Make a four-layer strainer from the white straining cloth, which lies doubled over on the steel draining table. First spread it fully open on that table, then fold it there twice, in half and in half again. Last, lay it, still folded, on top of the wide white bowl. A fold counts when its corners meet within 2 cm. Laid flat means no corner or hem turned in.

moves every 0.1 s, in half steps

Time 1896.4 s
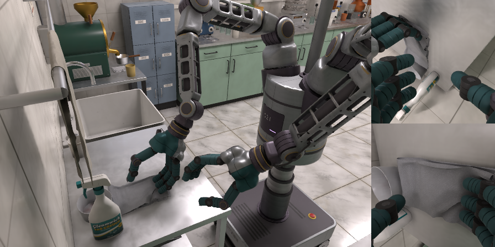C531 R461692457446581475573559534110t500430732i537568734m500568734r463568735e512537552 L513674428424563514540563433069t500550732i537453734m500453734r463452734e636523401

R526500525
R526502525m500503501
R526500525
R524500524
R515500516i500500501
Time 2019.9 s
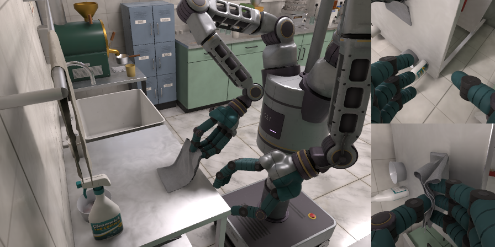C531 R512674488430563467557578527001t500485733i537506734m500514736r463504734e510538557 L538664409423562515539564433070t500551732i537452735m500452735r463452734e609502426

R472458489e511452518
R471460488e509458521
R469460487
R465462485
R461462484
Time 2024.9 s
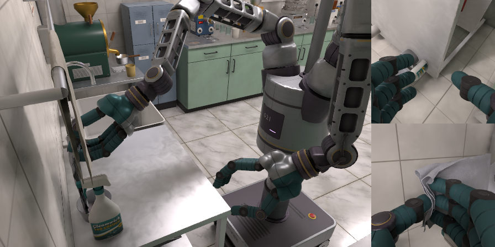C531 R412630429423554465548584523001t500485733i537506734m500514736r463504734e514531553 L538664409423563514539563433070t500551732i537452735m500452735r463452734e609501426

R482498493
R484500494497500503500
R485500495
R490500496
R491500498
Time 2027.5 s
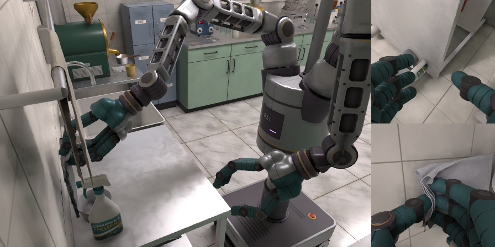C531 R407632426422551464546586522001t500485733i537506734m500514736r463504734e514536550 L538664409423563514539564433070t500551732i537452735m500452735r463452734e609501426

R494496500499502502500
R491496498499504502500
R490498496499506502500
R489498498500506503500
R490500499500506503500
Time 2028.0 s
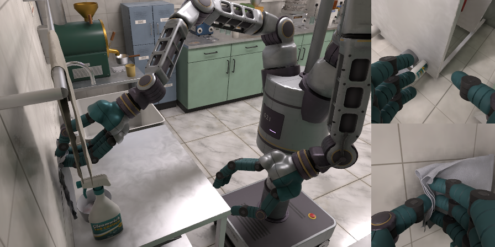C531 R404632425420551467546586520001t500485733i537506734m500514736r463504734e514538546 L538664409423563514539563433070t500551732i537452735m500452735r463452734e609501426

R493500499499504502500
R496498499
R497500500499502502500
R499502502
R499504502
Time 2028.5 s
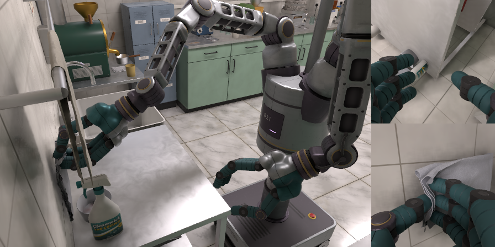C531 R402633424419550469546587519001t500485733i537506734m500514736r463504734e515541544 L538664409423563514539563433070t500551732i537452735m500452735r463452734e609501426

R499504504
R502506504
R502508504
R502508504
R502504504
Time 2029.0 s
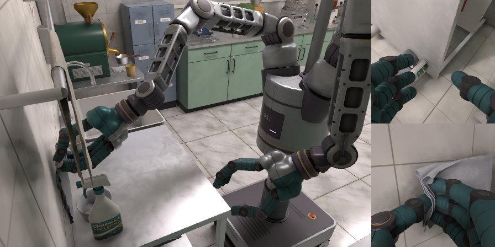C531 R402636424419550469546587519001t500485733i537506734m500514736r463504734e514543543 L538664409423563514539563433070t500551732i537452735m500452735r463452734e609501426

hold
hold
hold
hold
hold
hold
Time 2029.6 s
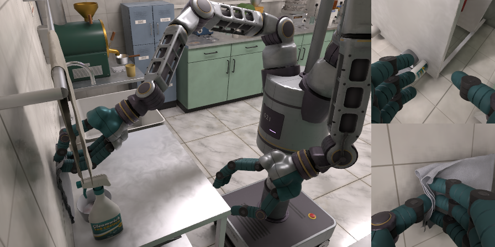C531 R402636424419550469546587519001t500485733i537506734m500514736r463504734e514543543 L538664409423563514539564433070t500551732i537452735m500452735r463452734e609501426

hold
hold
hold
hold
hold
R502510504
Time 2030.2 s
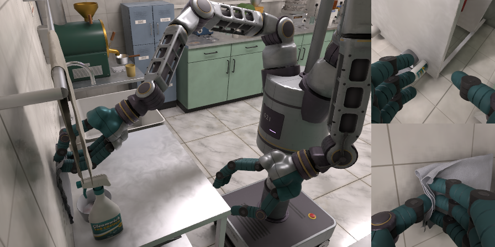C531 R402637424419550469546587519001t500485733i537506734m500514736r463504734e514543543 L538664409423563515539564433070t500551732i537452735m500452735r463452734e609501426

R500522503
R500528503
R503524503
R505520504
R503518503
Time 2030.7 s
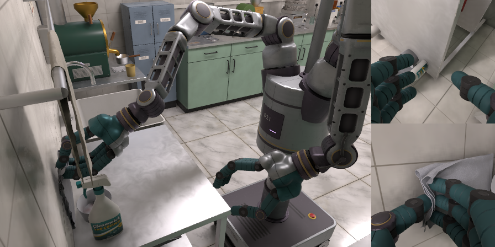C531 R402644424419550469546587519001t500485733i537506734m500514736r463504734e514548542 L538664409423563514539563433070t500551732i537452735m500452735r463452734e609501426

R503516503
R502514504
R502510504
R502506504
R505504504
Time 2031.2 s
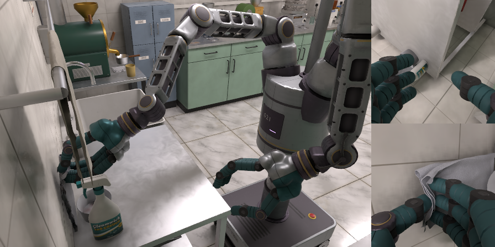C531 R402648424419550469546587519001t500485733i537506734m500514736r463504734e514551541 L538664409423563514539563433070t500551732i537452735m500452735r463452734e609501426

R508502507
R512500510
R515500513500498500500
R518500513
R518500513500498500500
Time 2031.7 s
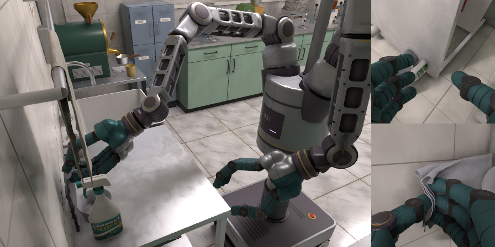C531 R406649425419550468546587519001t500485733i537506734m500514736r463504734e513549543 L538664409423563515539564433070t500551732i537452735m500452735r463452734e609501426

R521502513500498500500
R524502513499498502500
R524502513
R525502514
R525502517500500500500
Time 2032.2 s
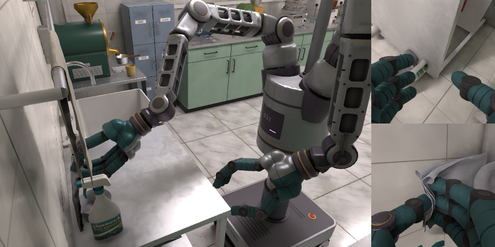C531 R412651428419548466545587519001t500485733i537506734m500514736r463504734e512547546 L538664409423563515539564433070t500551732i537452735m500452735r463452734e609501426

R527504515499498502500
R525506517
R525510517502498501500
R525508514502498501500
R525510517499498502500
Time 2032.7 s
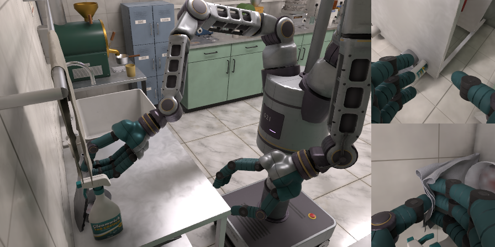C531 R418653431419547465543588520001t500485733i537506734m500514736r463504734e511545549 L538664409423563515539564433070t500551732i537452735m500452735r463452734e609501426

R525510517
R527512518499498502500
R525512517500498503500
R524514515500498503500
R522514514499498502500
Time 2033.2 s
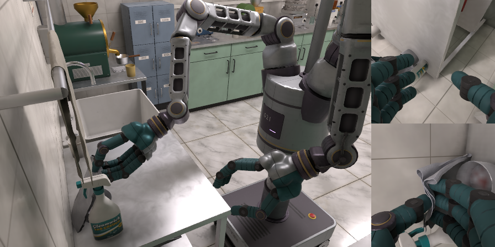C531 R425657435419545463541589520001t500485733i537506734m500514736r463504734e509546552 L538664409423563515539564433070t500551732i537452735m500452735r463452734e609501426

R519514511497500503500
R519514511
R518514510499500504500
R518514510
R516518512499500502500e501516490
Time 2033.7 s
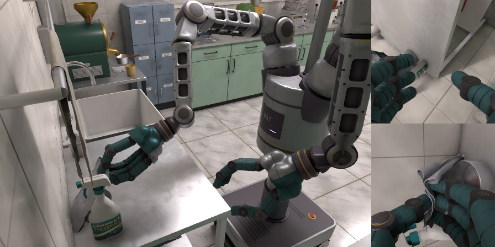C531 R429662437418543462538590519001t500485733i537506734m500514736r463504734e508549553 L538664409423563515539564433070t500551732i537452735m500452735r463452734e609501426

R515518510497500503500
R516518509
R518518510
R516518512
R516520512499500502500
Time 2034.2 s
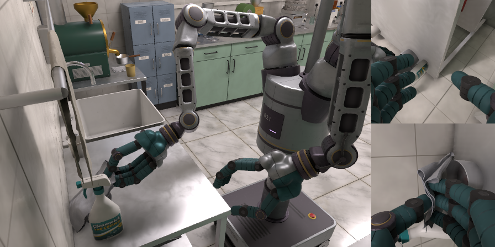C531 R433668439418541461537591518001t500485733i537506734m500514736r463504734e508552552 L538664409423563515539564433070t500551732i537452735m500452735r463452734e609501426

R515520510
R515522510500500503500
R513522509499502504500
R513524509
R513524509497500503500
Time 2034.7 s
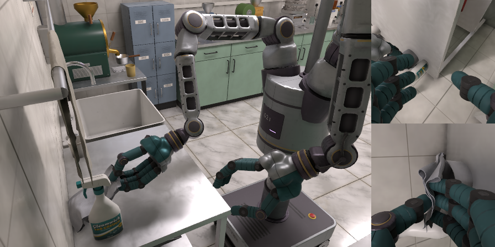C531 R437675441416539462535592517001t500485733i537506734m500514736r463504734e508558551 L538664409423563514539563433070t500551732i537452735m500452735r463452734e609501426

R512522508
R513522506497500503500
R510520506
R508520507
R506518505
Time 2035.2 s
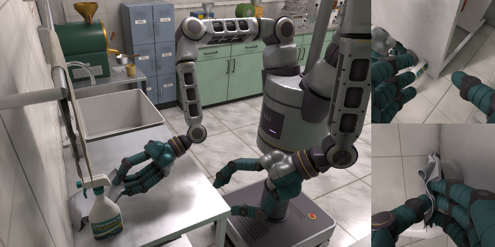C531 R439681442416537461534593516001t500485733i537506734m500514736r463504734e507565550 L538664409423563514539563433070t500551732i537452735m500452735r463452734e609501426

R506516505
R506512505
R505512507
R503514505
R503512505
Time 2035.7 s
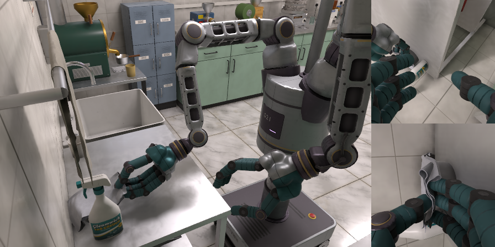C531 R440686442416537461534593516001t500485733i537506734m500514736r463504734e507568550 L538664409423563514539563433070t500551732i537452735m500452735r463452734e609501426

hold
hold
R500496503
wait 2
R506496505
R510496506
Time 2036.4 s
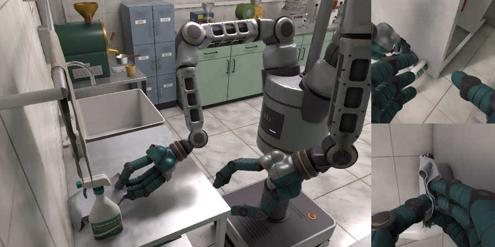C531 R440687442416537461534593516001t500485733i537506734m500514736r463504734e507569550 L538664409423563514539564433070t500551732i537452735m500452735r463452734e609501426

R512498508
R512498508e502504494
R512500508e502504494
R510500506e502506494
R508500507e502506494
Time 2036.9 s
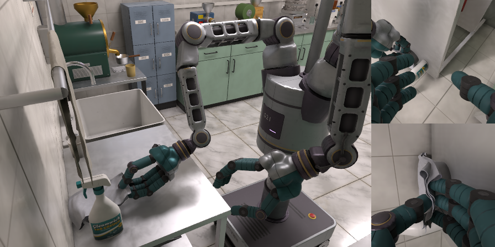C531 R443687444416537461534593516001t500485733i537505734m500514736r463504734e507569549 L538664409423563514539564433070t500551732i537452735m500452735r463452734e609501426

R506502505
R505500504
R505502504
R505502504
R503502503
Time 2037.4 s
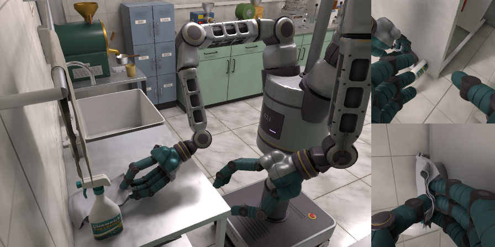C531 R444689444416537461534593516001t500485733i537505734m500514736r463504734e507570549 L538664409423563514539563433070t500551732i537452735m500452735r463452734e609501426

R502502501501500498500
R500504503503500497500
R500506503502500494500
R499506502502500494500
R499504502504498493500
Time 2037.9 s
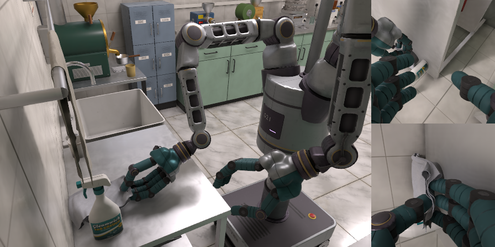C531 R444691444417540462536591518001t500485733i537505734m500514736r463504734e507570549 L538664409423563514539563433070t500551732i537452735m500452735r463452734e609501426

R499504502504498493500
R499504502502500494500
R499506502502500494500
R499504502502500494500
R496502502502500494500
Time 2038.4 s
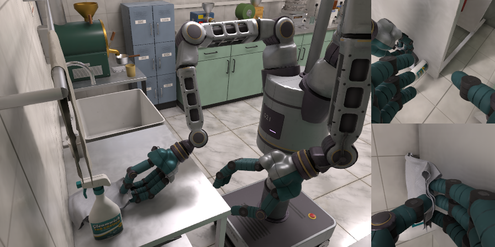C531 R444694444420546463541589520001t500485733i537505734m500514736r463504734e507569549 L538664409423563514539563433070t500551732i537452735m500452735r463452734e609501426

R497504500502500494500
R497504500502500494500
hold
hold
R502496504
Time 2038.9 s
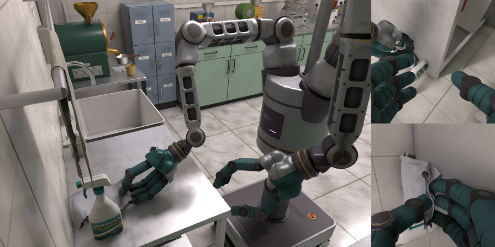C531 R443695443421549463544587522001t500485733i537505734m500514736r463504734e507568549 L538664409423563514539563433070t500551732i537452735m500452735r463452734e609501426

hold
hold
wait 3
R500494503t500507497i500501500m500492497r500501500
R500490503t500504498i500503500m500494497r500504500
R499490502t500497499i500510501m500502498r500512501
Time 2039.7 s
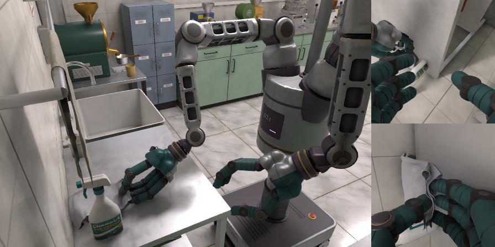C531 R443695444421549463544587522001t500485733i537506734m500514736r463505734e507568550 L538664409423563514539564433070t500551732i537452735m500452735r463452734e609501426

R499490502t500501499i500506501m500498498r500507501
R499490502t500495500i500509501m500503499r500510501
R499490502t500497500i500503500m500501499r500504500
R499492502t500490500i500508500m500508499r500508500
R497490500t500498500i500502500m500502500r500502500
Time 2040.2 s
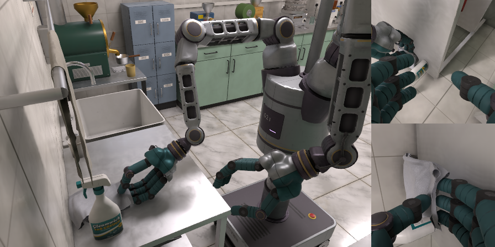C531 R442693443421550463545587522009t500480732i537516734m500517734r463517734e507567550 L538664409423563515539564433070t500551732i537452735m500452735r463452734e609501426

R497490500t500494500i500507500m500506500r500506500
R499490502t500498500i500503500m500502500r500503500
R499492502t500492500i500508500m500508500r500508500
R499492502t500498500i500502500m500502500r500503500
R497492500t500494500i500506500m500506500r500507500
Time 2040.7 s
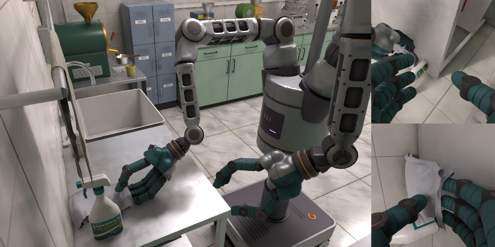C531 R441692443421550463545587522024t500473732i537525735m500525734r463524735e507566550 L538664409423563514539564433070t500551732i537452735m500452735r463452734e609501426

R497492500501500498500t500498500i500502500m500502500r500502500
R497492500t500493500i500508500m500507500r500507500
Rt500498500i500502500m500502500r500502500
R499494502498500499500t500493500i500507500m500507500r500507500
R497494500t500498500i500501500m500502500r500502500
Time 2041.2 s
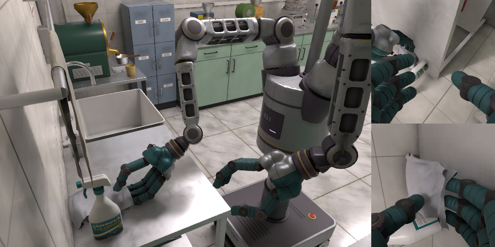C531 R441691442422551464545586522035t500467732i537531735m500530734r463530735e507565550 L538664409423563515539564433070t500551732i537452735m500452735r463452734e609501426

R496494502500500497500t500493500i500507500m500507500r500507500
R499496502t500498500i500502500m500502500r500502500
R497494500501500498500t500493500i500507500m500506500r500506500
Rt500498500i500501500m500501500r500501500
R497494500t500493500i500506500m500506500r500506500
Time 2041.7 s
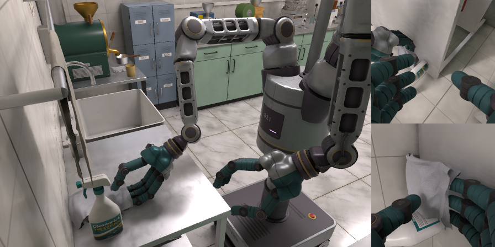C531 R440691442422552464547585523049t500460732i537537735m500537734r463537735e507564550 L538664409423563514539563433070t500551732i537452735m500452735r463452734e609501426

R499496502501500498500t500498500i500501500m500502500r500502500
R497494500t500493500i500507500m500507500r500507500
R497494500500500497500t500498500i500501500m500501500r500501500
Rt500493500i500507500m500506500r500506500
R497494503t500498500i500501500m500501500r500501500
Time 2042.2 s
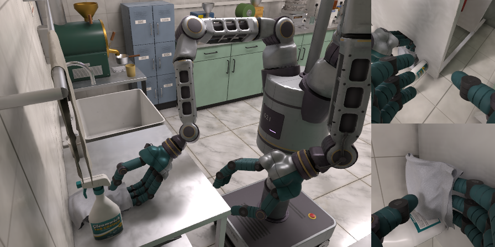C531 R439691441423553464548585523059t500455732i537542735m500542735r463542735e507563550 L538664409423563514539563433070t500551732i537452735m500452735r463452734e609501426

R496494502t500493500i500507500m500507500r500507500
R496492502501500498500t500499500i500501500m500502500r500502500
R497494500t500494500i500506500m500507500r500507500
R497492500t500498500i500501500m500501500r500501500
R499492502t500493500i500507500m500506500r500506500
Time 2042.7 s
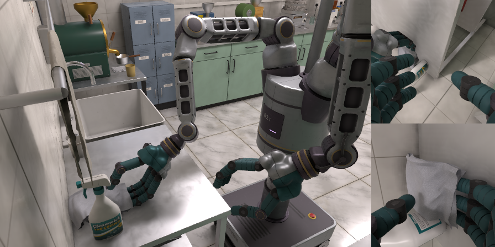C531 R438690441424554465549584524072t500449732i537549735m500549735r463549735e507563550 L538664409423563514539563433070t500551732i537452735m500452735r463452734e609501426

R499490502t500492500i500508500m500508500r500507500
hold
hold
hold
hold
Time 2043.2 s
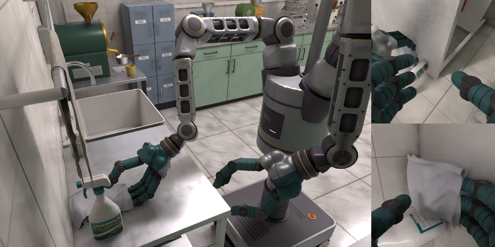C531 R437690441424554465549584524087t500442732i537556735m500557735r463556735e507562550 L538664409423563514539564433070t500551732i537452735m500452735r463452734e609501426

R543496524
R584496544r500501500e498484509
R606492558e497480513
R598488561e498480511
R581478568
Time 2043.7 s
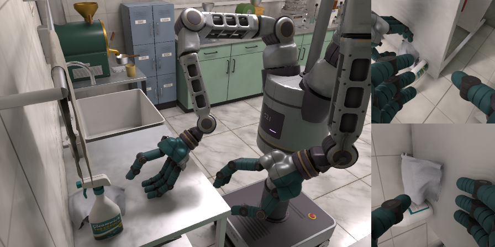C531 R459688453424554464549584524087t500441732i537556735m500557735r463556735e506556554 L538664409423563515539564433070t500551732i537452735m500452735r463452734e609501426

R563466573
R541454578
R525452578
R509456566
R502464549
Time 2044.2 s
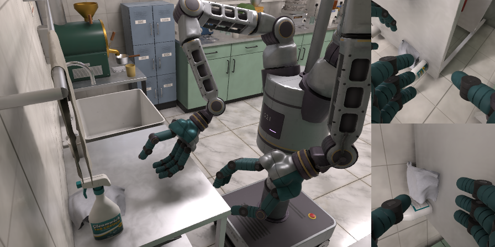C531 R467677470424554464549584524088t500441732i537556735m500557735r463557735e505545566 L538664409423562515539564433070t500551732i537452735m500452735r463452734e609501426

R499480528
R499492513
hold
hold
R488488538501500498500 L466500500
